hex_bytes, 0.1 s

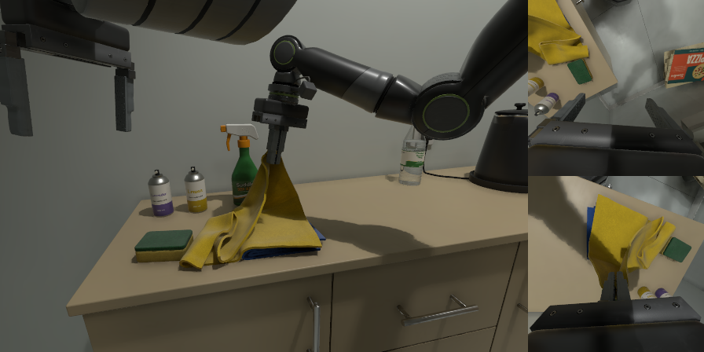R 16 128 559, -19 98 -4, -86 -19 -48, 3. L -226 20 324, -15 99 -4, -37 -9 -92, 110. Camera 286, -1 29 96, 100 4 0

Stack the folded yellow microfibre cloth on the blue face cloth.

89578E7F17C182F7C2F4C8047FB7FD800800800000
